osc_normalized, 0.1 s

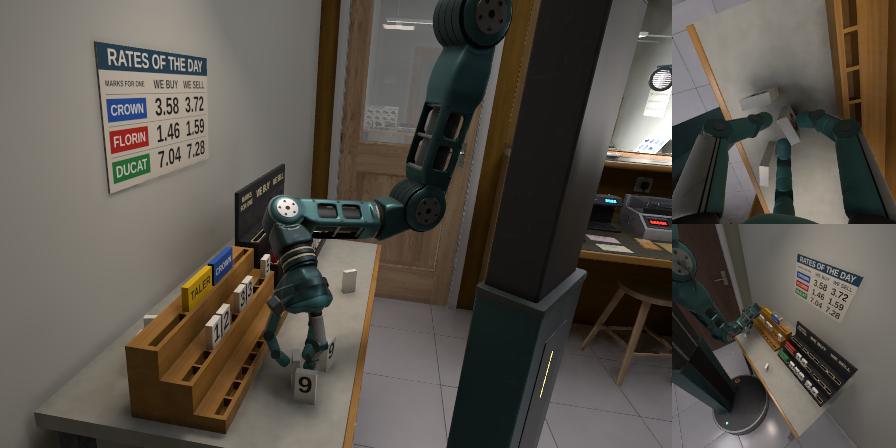R 128 322 53, -13 11 -99, 98 -15 -14, 34, tips 0 -25 152, 22 13 153, -22 13 153. Base. Camera -324 753 503, 64 -70 -31, -72 -69 7

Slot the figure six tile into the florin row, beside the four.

[0.000, 0.000, 0.000, 0.000, 0.000, 0.000, 0.60, 0.000, 0.009, 0.007, -0.020, -0.014, 0.004, 0.017, -0.014, 0.000, 0.000, 0.000, 0.000]
